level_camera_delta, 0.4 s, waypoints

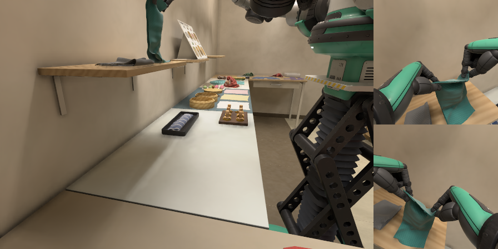R -98 -174 921, -38 87 -32, -92 -33 21, 0, tips 4 41 123, 18 44 123, 6 45 63, -10 43 56, -22 42 51. L -121 -181 833, -18 87 47, 90 33 -28, 0, tips 16 -40 126, 18 -54 126, 6 -45 62, -10 -43 56, -22 -41 51. Base. Camera 406, 0 33 94, 100 0 0

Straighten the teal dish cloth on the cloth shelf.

R400599527505500517500t512516496i502492496m500500500r500500500l500500500 L399600528505500517500t501483495i501515495m500501501r499500501l501500501 B500500500
